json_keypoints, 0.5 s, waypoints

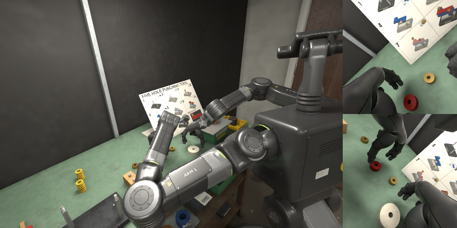R 348 258 57, 0 0 -100, 77 64 0, 79, tips 15 0 124, 24 94 125, 6 93 125, -10 41 66, -22 39 60. L 361 417 60, 0 0 -100, -96 -30 0, 59, tips 15 -10 124, 23 -84 126, 6 -83 126, -10 -40 66, -22 -39 60. Base. Camera -298 551 553, 87 -26 -42, -31 -95 -7
{"right": {"points": [347.8, 257.7, 177.2, 310.5, 225.9, 57.1, 386.0, 289.3, 57.3], "thumb": [15.0, -0.1, 124.5], "index": [24.2, 93.6, 125.0], "middle": [6.5, 93.3, 125.3], "ring": [-10.1, 40.6, 65.5], "little": [-21.5, 38.9, 59.6]}, "left": {"points": [360.8, 417.1, 180.4, 323.2, 405.1, 60.4, 398.3, 428.3, 60.4], "thumb": [15.4, -10.0, 124.3], "index": [23.5, -83.7, 125.6], "middle": [6.3, -83.5, 125.7], "ring": [-9.5, -40.1, 65.5], "little": [-21.6, -38.7, 59.9]}, "base": [0.0, 0.0, 0.000]}

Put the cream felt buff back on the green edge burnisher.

{"right": {"points": [348.1, 260.0, 138.7, 310.3, 228.3, 18.8, 385.9, 291.4, 18.7], "thumb": [15.1, 0.0, 124.5], "index": [24.1, 93.2, 125.5], "middle": [6.4, 92.8, 125.3], "ring": [-10.1, 40.6, 65.1], "little": [-21.0, 39.0, 59.8]}, "left": {"points": [361.4, 417.2, 180.1, 323.6, 405.2, 60.1, 399.0, 428.5, 60.0], "thumb": [15.5, -10.7, 124.3], "index": [23.5, -84.1, 125.6], "middle": [6.3, -83.1, 125.7], "ring": [-9.5, -40.0, 65.5], "little": [-21.4, -38.6, 59.8]}, "base": [0.0, -0.1, 0.000]}
